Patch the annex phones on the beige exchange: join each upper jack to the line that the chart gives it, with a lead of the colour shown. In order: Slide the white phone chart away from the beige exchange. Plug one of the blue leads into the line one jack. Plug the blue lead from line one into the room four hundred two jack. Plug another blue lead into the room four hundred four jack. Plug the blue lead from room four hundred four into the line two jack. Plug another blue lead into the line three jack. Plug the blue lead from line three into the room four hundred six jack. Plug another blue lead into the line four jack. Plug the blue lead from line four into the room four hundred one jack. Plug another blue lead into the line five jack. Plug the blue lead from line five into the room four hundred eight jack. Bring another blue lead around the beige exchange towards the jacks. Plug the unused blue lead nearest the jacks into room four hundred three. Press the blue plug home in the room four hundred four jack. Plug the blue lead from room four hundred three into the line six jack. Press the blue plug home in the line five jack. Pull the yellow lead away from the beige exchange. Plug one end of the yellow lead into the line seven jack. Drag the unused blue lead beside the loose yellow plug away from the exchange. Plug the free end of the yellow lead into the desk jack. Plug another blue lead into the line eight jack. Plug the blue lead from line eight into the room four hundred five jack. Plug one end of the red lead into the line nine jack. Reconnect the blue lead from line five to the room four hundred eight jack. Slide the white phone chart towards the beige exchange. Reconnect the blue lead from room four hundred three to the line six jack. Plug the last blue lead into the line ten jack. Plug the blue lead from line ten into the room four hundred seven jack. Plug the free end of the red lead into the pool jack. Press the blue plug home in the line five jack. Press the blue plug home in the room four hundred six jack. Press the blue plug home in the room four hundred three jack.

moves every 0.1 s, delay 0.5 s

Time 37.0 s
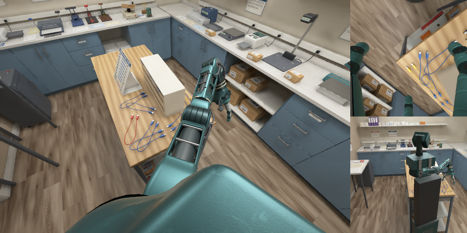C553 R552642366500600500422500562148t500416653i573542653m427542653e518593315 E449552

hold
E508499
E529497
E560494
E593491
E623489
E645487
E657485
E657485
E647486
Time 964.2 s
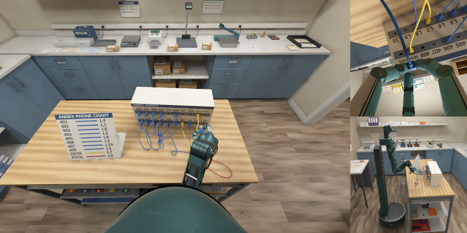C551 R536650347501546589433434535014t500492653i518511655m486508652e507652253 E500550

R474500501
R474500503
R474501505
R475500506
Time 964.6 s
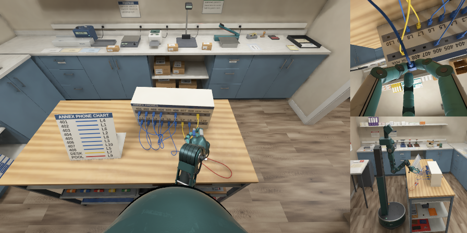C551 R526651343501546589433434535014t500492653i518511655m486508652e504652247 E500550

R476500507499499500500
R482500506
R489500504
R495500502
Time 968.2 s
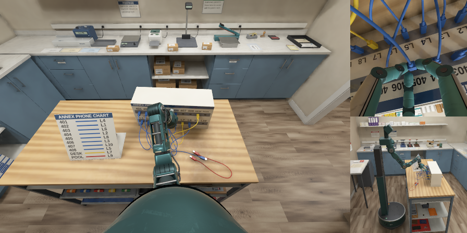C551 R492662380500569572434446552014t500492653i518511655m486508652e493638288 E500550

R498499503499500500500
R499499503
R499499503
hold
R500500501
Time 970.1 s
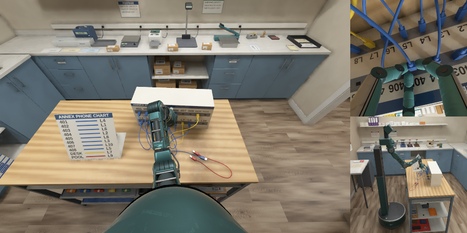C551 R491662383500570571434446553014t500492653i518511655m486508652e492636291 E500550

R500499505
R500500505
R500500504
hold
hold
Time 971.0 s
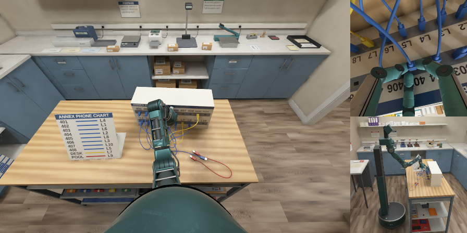C551 R491662385500570571434446553014t500491653i518511655m486508652e492635293 E500550

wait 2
R500500503
R500500502
hold
R500501502
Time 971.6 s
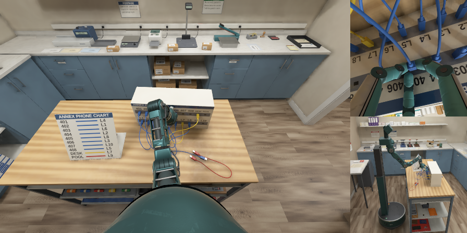C551 R491662385500570571434446553014t500491653i518511655m486508652e492635293 E500550

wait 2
R500500502
Rt500490500i504503500
Rt500489498i507504500
Rt500489497i510506500
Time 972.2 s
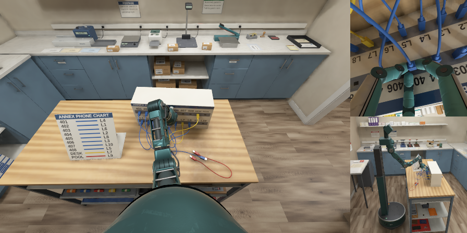C551 R491662385500570571434446553014t500492653i518511655m486508652e492635292 E500550

Rt500494499i505503500m499501501
Rt500501501i499499500m498501502
Rt500504502i496498500m497502503
Rt500504502i496498501
Ri497499500m497502502
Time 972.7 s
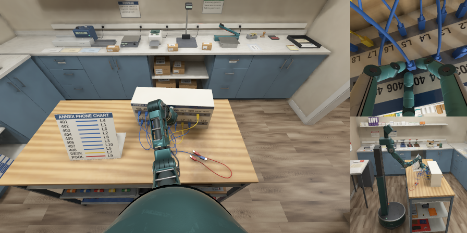C551 R491662385500570572434446552022t500483651i523513654m487507652e492635292 E500550

Rm498501500
Rm498501499
Rm498501498
Rm498501498
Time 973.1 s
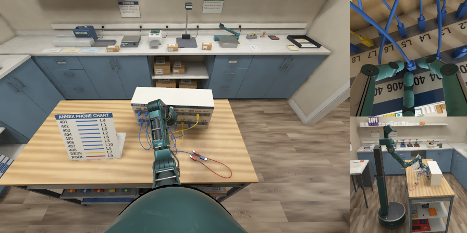C551 R491662385500570572434446552024t500482652i524514655m486508654e492636292 E500550

hold
R500500500500499500500m497502501
R500500496m497502504
R499500492500498500500m499501504
R498501490501496500500m500500503
R497500491502495500500i501501499m502499500
R497501493503495499500m502499498
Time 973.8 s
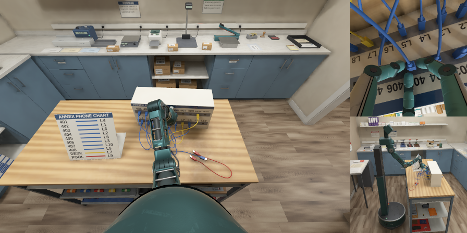C551 R491662385500570572434446552021t500484653i522513655m487508650e492636292 E500550

R497501496503495499500i502501498
R499501498
hold
hold
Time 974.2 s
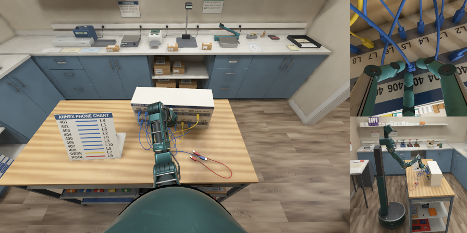C551 R491662382496569572432445549023t500484653i522513655m485509655e493637289 E500550

hold
R500500499
hold
R500500499
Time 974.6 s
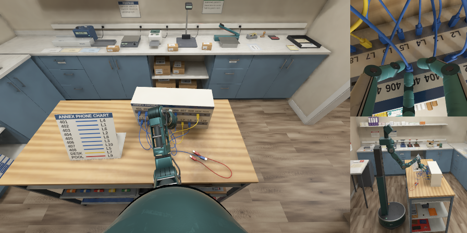C551 R490662380493567574429444543023t500484653i523513652m486508652e493640286 E500550

hold
hold
hold
hold
Rt500508499i491495501
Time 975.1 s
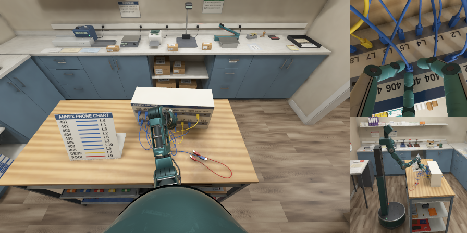C551 R490662380493567574429445544023t500484653i524514652m486508652e493640286 E500550

Ri489493499
Ri488493498
Rt500505500i486492495
Rt500506499i487493495
Rt500507499i486492494
Rt500507497i485492492
Rt500508496
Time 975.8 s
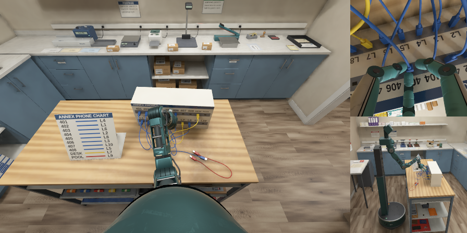C551 R490662380493567574429445544015t500489653i517510653m486508652e493640285 E500550

Rt500508494
Rt500509492
Rt500509491
hold
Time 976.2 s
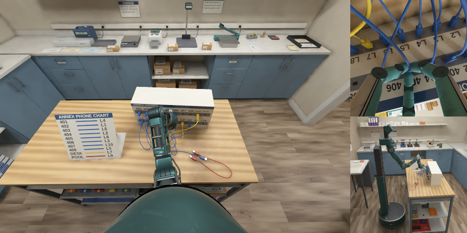C551 R490662380493567574429445544008t500491654i510506652m486508652e493640286 E500550

hold
R500500502
R500500504
R501499505
R501499507
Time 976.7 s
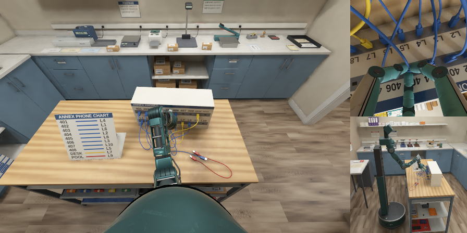C551 R490662380493567574429445544007t500490651i509505651m486508652e493640285 E500550

R501499508
R501499509
R501499510
R501499511
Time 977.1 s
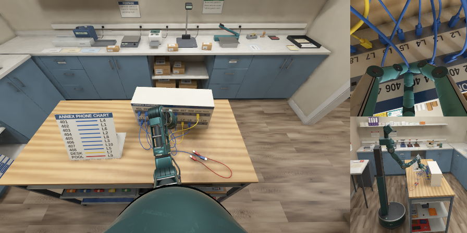C551 R490662381493567574429445544008t500490650i509505651m486508652e493640286 E500550

R502499512t500503503
R502499512t500508502
R502500511t500511501
Rt500515498
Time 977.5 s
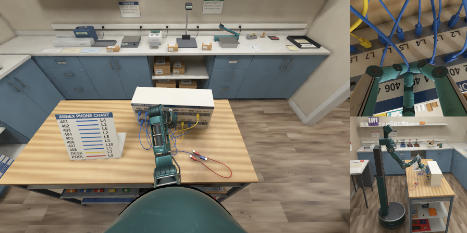C551 R490662382493568573429445544008t500489650i509505651m486508652e493639288 E500550

Rt500517493
Rt500517489
R500500509
R500500507
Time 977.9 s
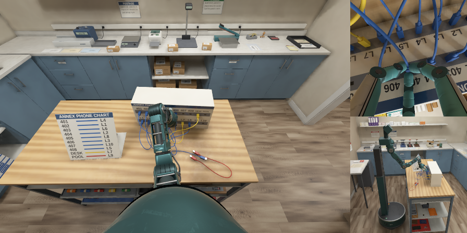C551 R490662383493568573429445544009t500488655i509505651m486508652e493638289 E500550

R500500504t500502495
R500500501t500502494
R500500500501500500500t500503493
R501500499t500509493
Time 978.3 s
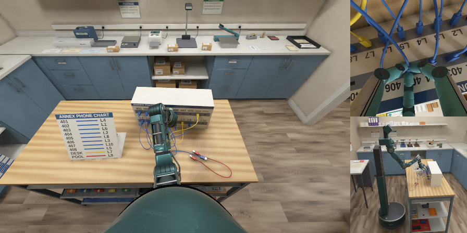C551 R490662383493568573429445544008t500490655i510505652m486508652e493638290 E500550

Rt500513495
Rt500516497
hold
Rt500494499i504502499
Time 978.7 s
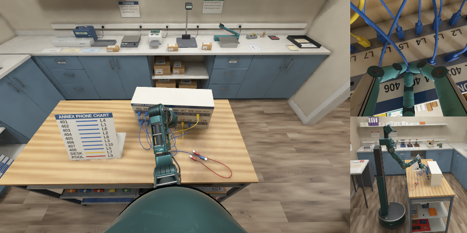C551 R490662382493567574429445543009t500487652i508505651m486508652e493639287 E500550

Rt500489497i509505499
hold
Ri509505499
Rt500501501i509505501
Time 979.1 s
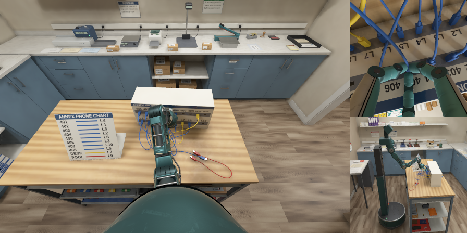C551 R490662382493567574429444543008t500490653i508505652m486508652e493639287 E500550

Ri506503502
Rt500503501
Rt500501501i500500501
hold
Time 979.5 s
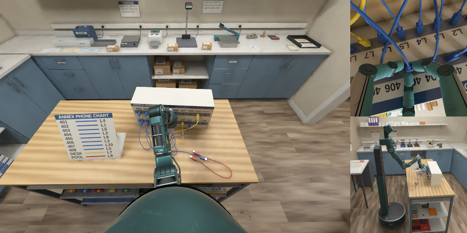C551 R490662382493567574429444543020t500480651i516509651m486508652e494639287 E500550

hold
hold
R500493494
R500486488
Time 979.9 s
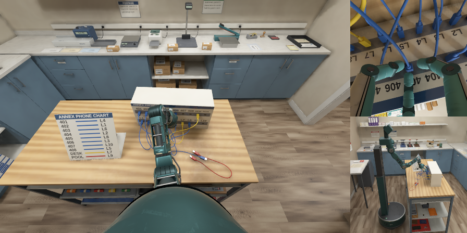C551 R490662382493567574429444543024t500482652i523513652m486508652e493639287 E500550

R505480481499499501500
R511480478499497501500
R519487481498492502500
R524496486496487503500
R527500487496485503500
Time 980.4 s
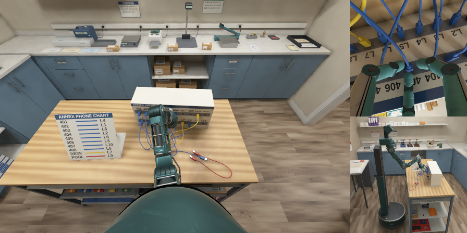C551 R490661381493567574429444543023t500482652i522513652m486508652e493639286 E500550

R528501486497484503500
R528500484497484503500
R527499483498484502500
R527498482498484502500
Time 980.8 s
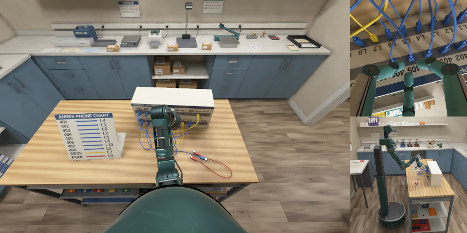C551 R494654373488568573428444540023t500482652i522513652m486508652e496641284 E500550

R527498481498484502500
R528497481499484501500
R529498481501484501500
R529497480502484501500
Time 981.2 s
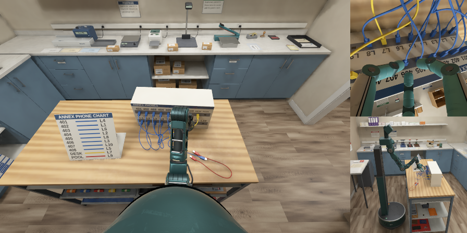C551 R505654367469570564423442526023t500482652i522513652m486508652e505643282 E500550

R529497479502484500500
R528497478504484499500
R527498478505484499500
R525498478506485498500
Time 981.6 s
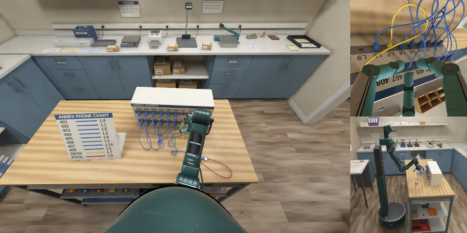C551 R516653359454571554420441509023t500482652i522513652m486508652e514643280 E500550

R524497480506486497500
R519497484505490497500
R512498489504493498500
R505499495
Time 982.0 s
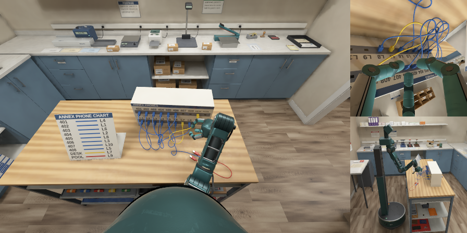C551 R527652351442569544420441488023t500482652i522513652m486508652e522642277 E500550

hold
hold
R500500500
hold
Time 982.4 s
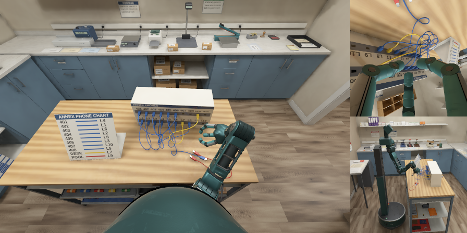C551 R537651342437567538423445468023t500482652i522513652m486508652e527642274 E500550

R500503500e500503500
R500509500e500509500
R500516500e500516500
R500521500e500521500
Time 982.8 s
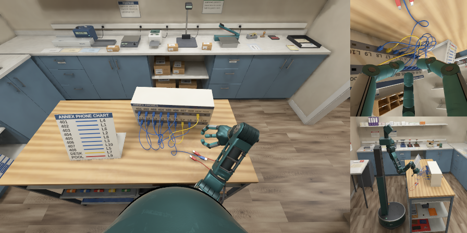C551 R539651341436567537423446465023t500482652i522513652m486508652e528642273 E500550

R500526500e499523499
R500527500e498524498
R500526500e498523498
R500522500e500522500
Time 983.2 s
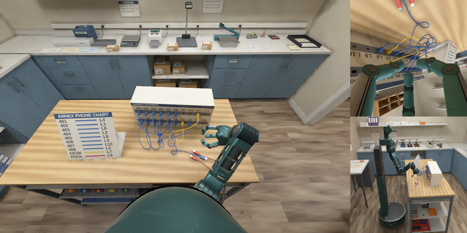C551 R539651341436567537423446465023t500482652i522513652m486508652e528642273 E500550

R500522500e500522500
R500520500e500522501
R500521500e500522500
R500521500e500522500
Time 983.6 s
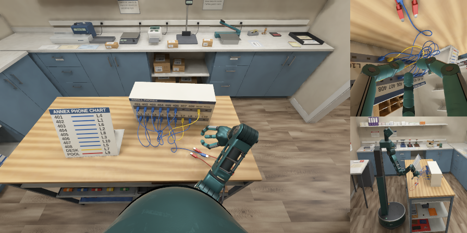C551 R539653341436567537423446465023t500482652i522513652m486508652e528642272 E500550

R500523500e500522500
R499522500e500522500
R499522500e500522500
R500521500e500522500
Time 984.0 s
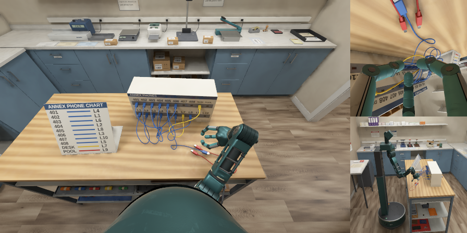C551 R539653341436567537423446465023t500482652i522513652m486508652e528642272 E500550

R500521500e500522500
R500519500e501521501
R500514500e502519503
R500508500
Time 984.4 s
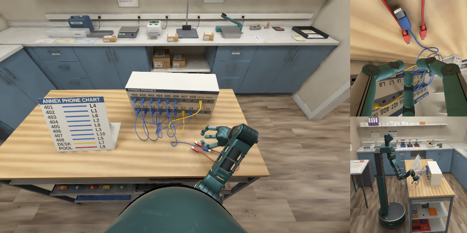C551 R539653341436567537423446465023t500482652i522513652m486508652e528642272 E500550

hold
hold
hold
hold
